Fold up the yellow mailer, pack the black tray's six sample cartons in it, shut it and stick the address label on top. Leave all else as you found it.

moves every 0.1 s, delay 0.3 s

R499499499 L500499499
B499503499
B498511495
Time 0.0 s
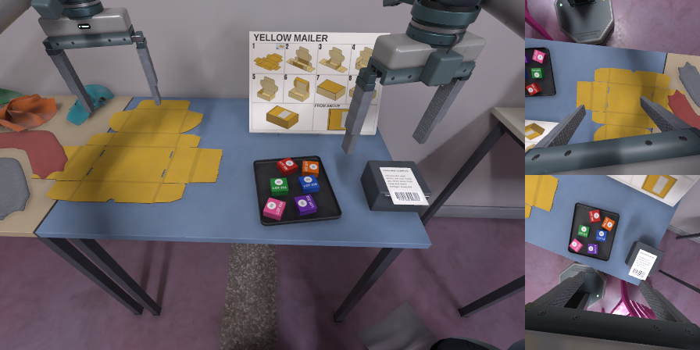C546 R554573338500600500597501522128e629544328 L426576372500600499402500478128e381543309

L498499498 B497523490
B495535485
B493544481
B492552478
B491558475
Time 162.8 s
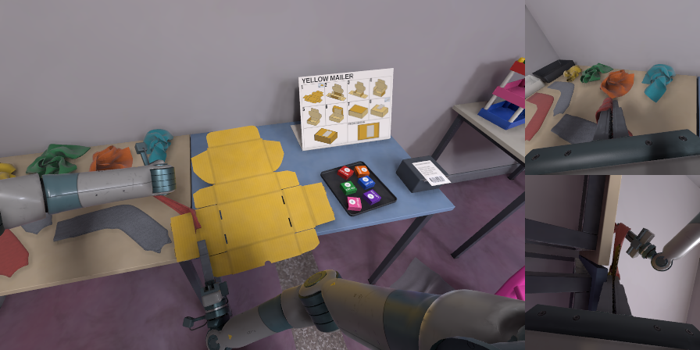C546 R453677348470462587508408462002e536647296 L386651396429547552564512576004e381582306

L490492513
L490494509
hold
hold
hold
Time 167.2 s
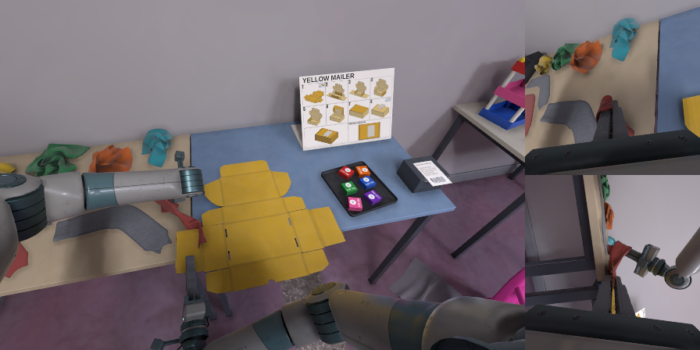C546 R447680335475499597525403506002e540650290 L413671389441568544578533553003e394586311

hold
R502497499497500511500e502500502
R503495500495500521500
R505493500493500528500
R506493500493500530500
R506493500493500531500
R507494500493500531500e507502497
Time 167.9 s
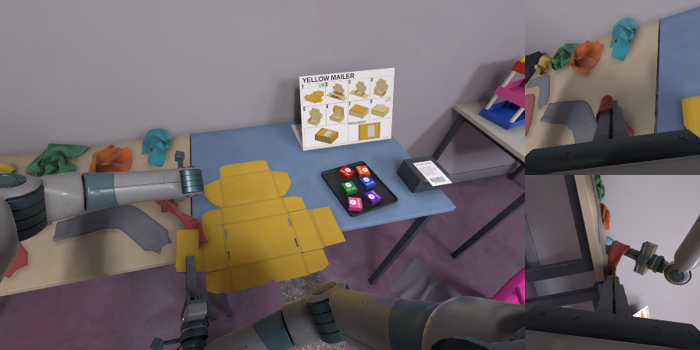C546 R447679335475499597539408509002e541650290 L413671389441568544578533553003e394586311

R507495500493500530500
R508496501493500530500 L500499500
R508498501493500531500 L497500504
R509500501492500531500 L493501508
R509501501492500531500e508503495 L491502511
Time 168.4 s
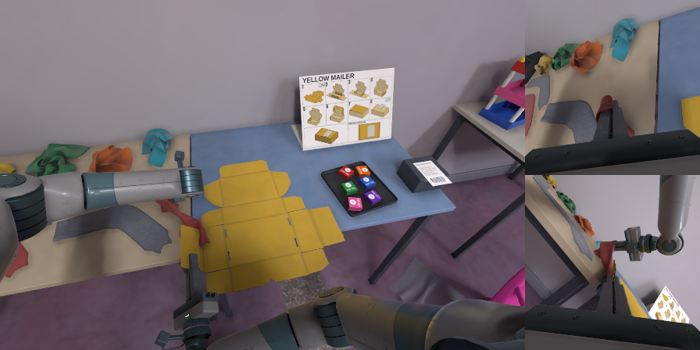C546 R449676335475497597575437518002e545652288 L413671389441568544578533553003e394586311

R510502501492500531500e508502496 L490503512
R510504501491500531500e508503496 L490503512
R510506501491500531500e508503494 L489503512
R510507501491500530500 L489502512
R509508501490500530500 L489502513
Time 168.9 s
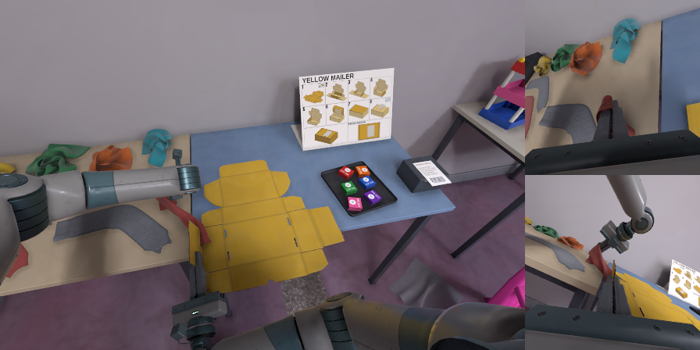C546 R452674336476495597594475522002e547653287 L410672393441568543578534553003e395587312

R509509501490500530500 L489502513
R509510501489499530500 L489502513
R510510501490499529500e509503494 L488501513
R510510501490500528500e508502496 L488500512
R508510500492501519500 L491499509
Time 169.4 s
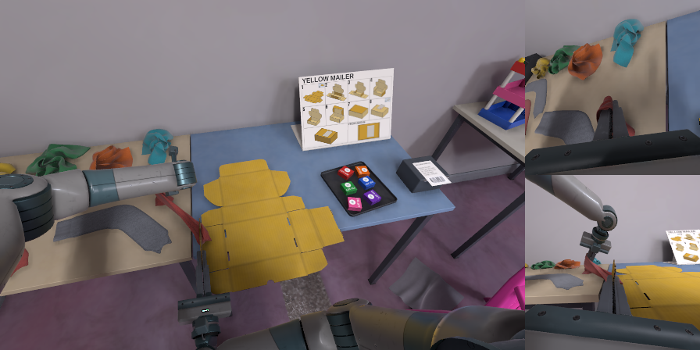C546 R456675337478493597595523523002e550654284 L405674399441568543578534553003e396588313

hold
hold
R504507498496502499500 L497496502499501500500
hold
hold
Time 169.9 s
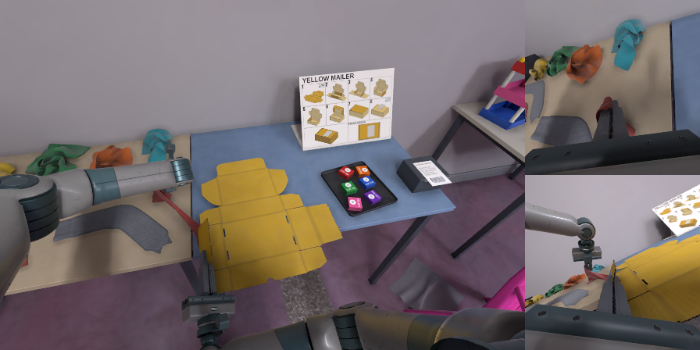C546 R458676338477493597579557522002e553655283 L402675403441568543578533553003e398588313

hold
hold
hold
hold
hold
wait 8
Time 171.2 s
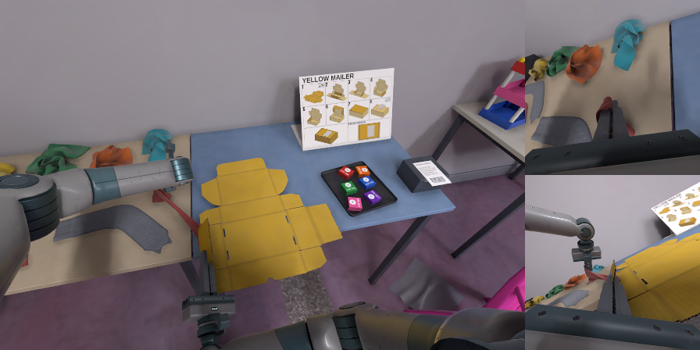C546 R458676338477493597579558522002e553655283 L402675403441569543578534553003e398588313

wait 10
R504502498498502498500
R504497500500502499500 L497496503
R504494506503502500500 L499494510
R505493512505502501500 L501490518
R505496517506502501500 L503488524
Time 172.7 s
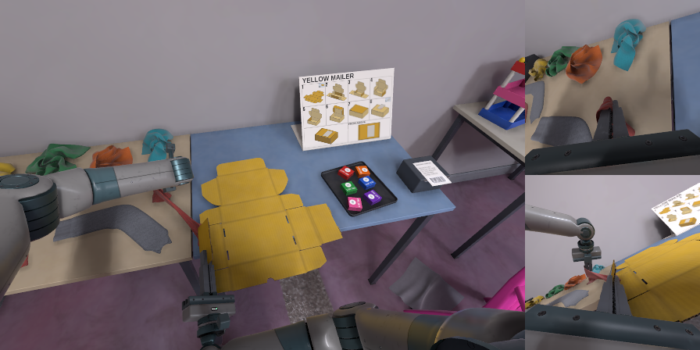C546 R458675338477493597579557523002e554655283 L402675403441569543578534553003e398588313

R505499518506502501500 L503487527
R504504513504502500500 L502488527
R503508506 L501488525
R502511500 L499490517
R501511498 L498493509
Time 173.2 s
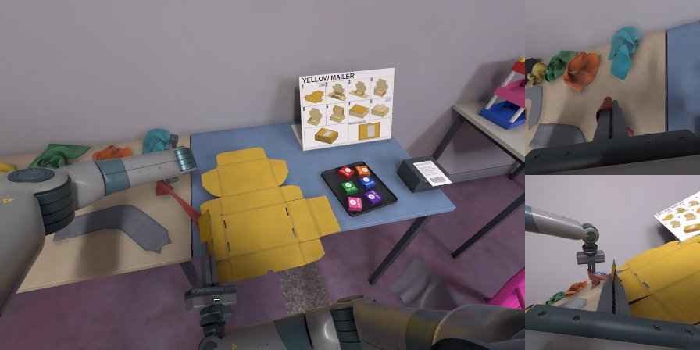C546 R459673344478483596578557528002e553653285 L404672411441569543578534553003e404587315

R499511496
R497510496
R496511495497502500500
R495512495497502501500
R496511495496502501500
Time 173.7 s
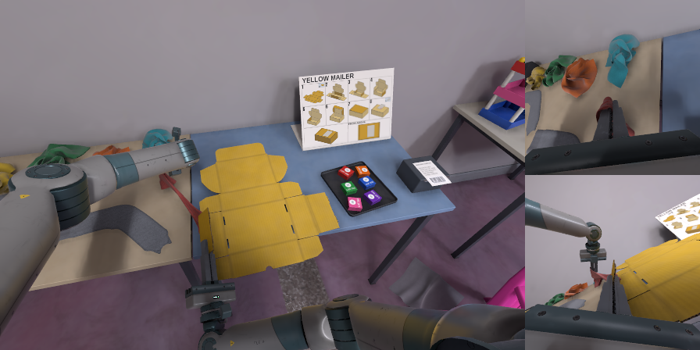C546 R457675346478480595577556530002e549653286 L404670416441569543578533553004e409587318

R497511495496501500500
hold
R499510496497501499500
hold
R500510495
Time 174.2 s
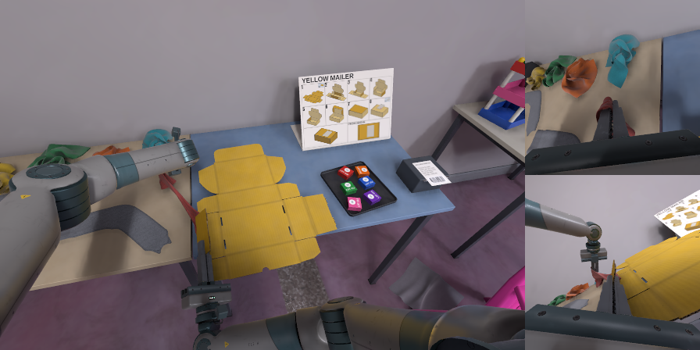C546 R455675346479481596575559529002e546653285 L404670416441569543578534553004e410587318

hold
hold
hold
hold
hold
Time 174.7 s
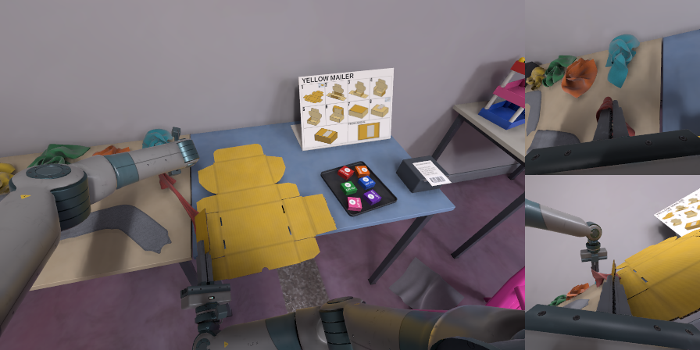C546 R455675346479481596575559529002e546653285 L404670416441569543578534553004e410587318

L498497506500502500500
L500498511500504500500
L502499515500505500500
L503499516500506500500
L503498516500506500500
L502498516500506500500
L503498517500506500500
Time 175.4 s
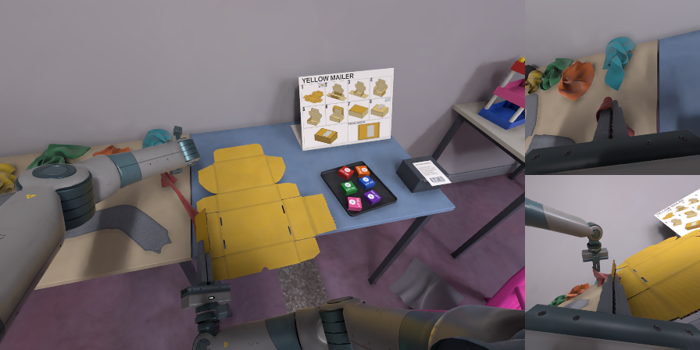C546 R455675346479481596575559529002e546653285 L405670420443569545580533550004e411588319

L503498518499506500500
L502498518499506500500
L502498519499506500500
L501497519500506500500
R502511495 L501496519500506500500
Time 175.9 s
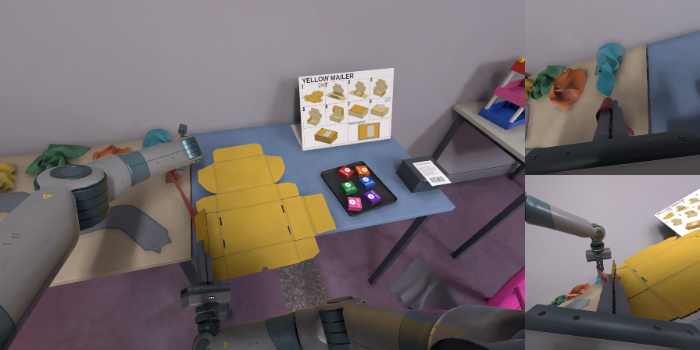C546 R454675346478480596575560529002e546653285 L409671426447569550584533543004e419589320

L501496518500506501500
L501496517499506501500
L498495513499505501500
L496494509
hold
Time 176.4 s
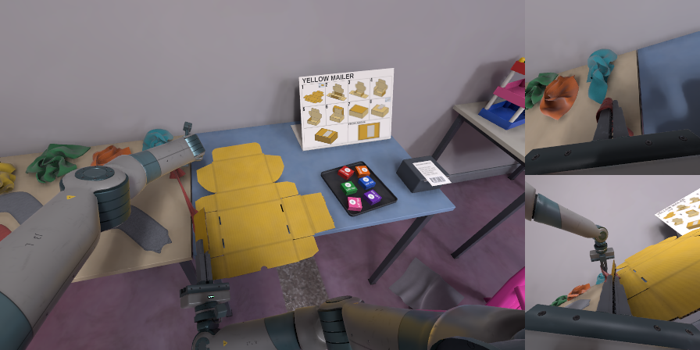C546 R454675346478480596575560529002e545653285 L412673432450568553586533538004e426591321

L493493505
L493493505499502500500
hold
hold
hold
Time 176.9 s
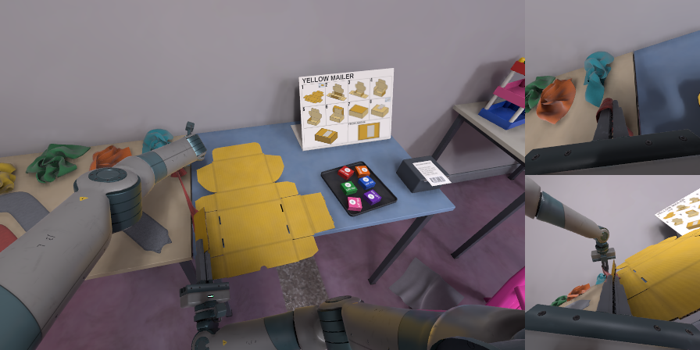C546 R454675347479480596575560529002e545653286 L413673434451568554587533537004e431592321

L493491496500500499500
L493489488501499498500
L492488477502497497500e446483496
L493489468503495496500
R505511492 L494490461503494496500
R507508491496502497500 L497490452505491495500
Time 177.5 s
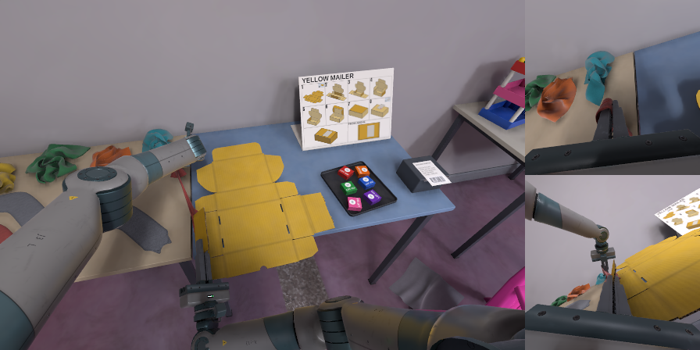C546 R454675346479480596575560529002e545653285 L413672431451568555587531539004e419589320

R509503490494501497500 L499490442506489493500
R511500484493501492500e518503499 L501489433508487492500
R511497479493501486500e518502498 L500487428508486492500
R506496478496502476500e511501498 L501486427508486492500
R500498481500503467500e502501497 L501487429508487493500
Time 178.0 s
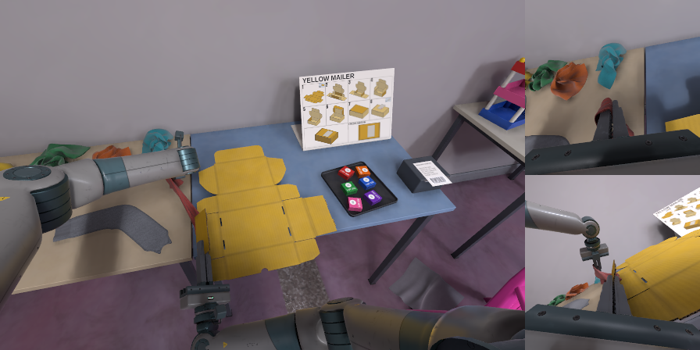C546 R456675344479485597576559526002e550654284 L413668410450567554583521551003e396586312

R493500486504502458500e494499502 L501490441507489494500
R489501492508501452500e488497506 L500493457505491496500
R487502494510501449500e486495508 L500495476
R487505496510501447500e485495509 L501498488501497499500
R487508495509501447500e485495508
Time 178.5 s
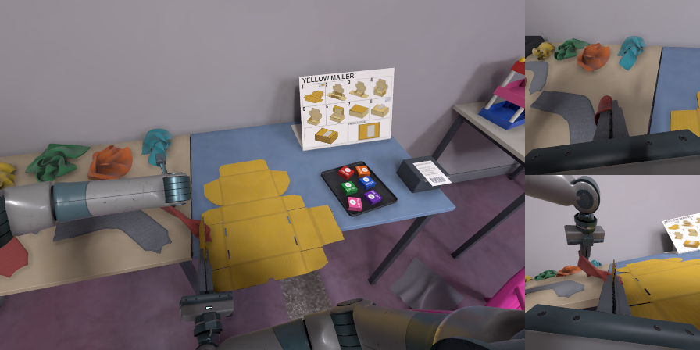C546 R456674337478495597595520523002e551654285 L413663381448566554574504567003e381587303

R488509495509501447500e486495508
R489511496509500447500e487495508
R490513496509501446500e487495508
R493513497509501448500e488495508
R495512498509501450500e489495508
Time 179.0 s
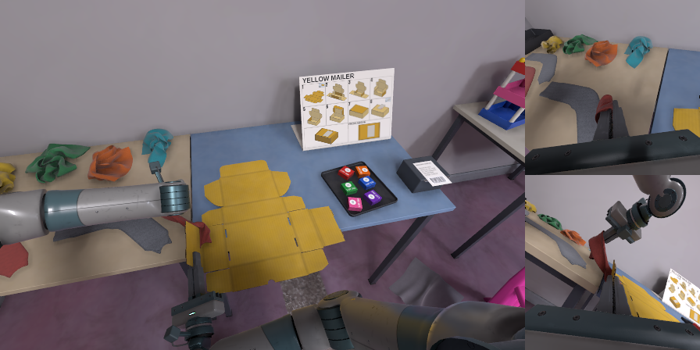C546 R450675335476495597584449518002e545652288 L413663377447566553572502570003e380588302

R497511499508500456500e491495506
R498510499506500463518e493496505
R499506499504500476500e496497504
R501503499502500488500
hold
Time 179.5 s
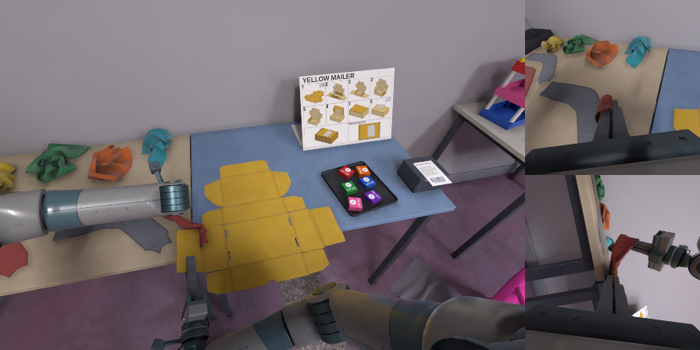C546 R447680334475499597524403505002e540650291 L413663377447566552572502570003e380588302

R501500499500500499500
hold
hold
R501499499500500500514
R501497500
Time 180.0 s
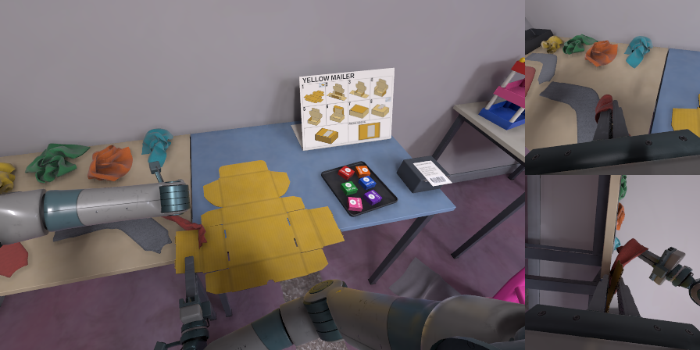C546 R447682334474501597503400501020e539649291 L413663377447566553572502570003e380588302

R501495498
R503495492
R505496483
R507498472
R508498466500500500496
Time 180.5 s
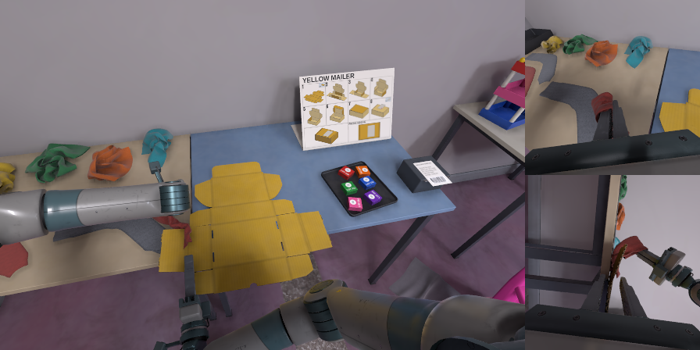C546 R447681334475501597502400501034e539649291 L413663377447566553572502570003e380588302

R508495469498500500500
R507490476494500498500
R507480488487500495500e517504497
R507470495480500493492
R511465499478499492500e520500505
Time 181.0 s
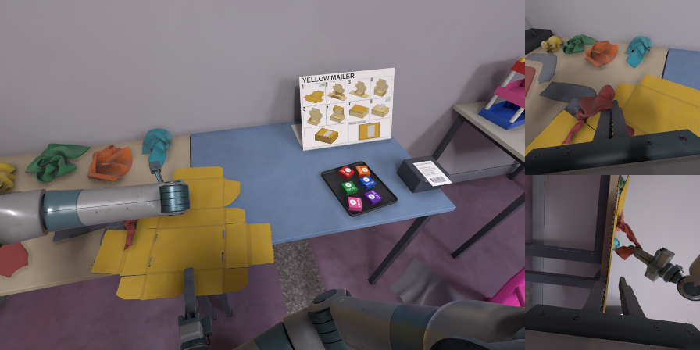C546 R449680323474502597502400502030e541652287 L413663377447566553572502570003e380588302

R518467501480499493500e522502500
R533477506486499495500e532502500
R548485509492500497500e545500504
R563492513497501499500e560495510
R572496515e570490512
